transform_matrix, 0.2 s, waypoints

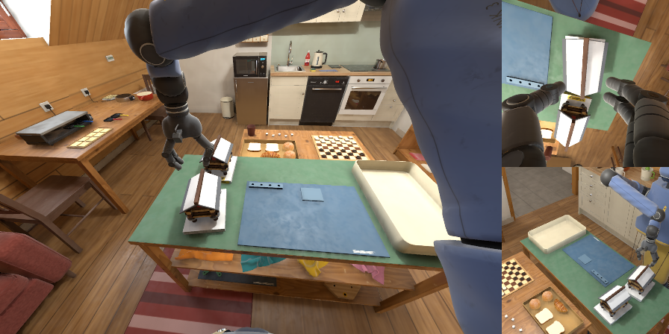R 592 207 1115, 1 3 -100, -14 99 3, 69, tips 0 -47 177, 15 45 178, -15 45 178. Base. Camera 141 -27 1479, 76 5 -65, 4 -100 -2
matrix: -0.990 -0.138 0.011 0.592 -0.138 0.990 0.034 0.207 -0.016 0.032 -0.999 1.115; gripper: 0.069; thumb: 0.000 -0.047 0.177; index: 0.015 0.045 0.178; middle: -0.015 0.045 0.178
base: 0.000 0.000 0.000

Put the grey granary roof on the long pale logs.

done
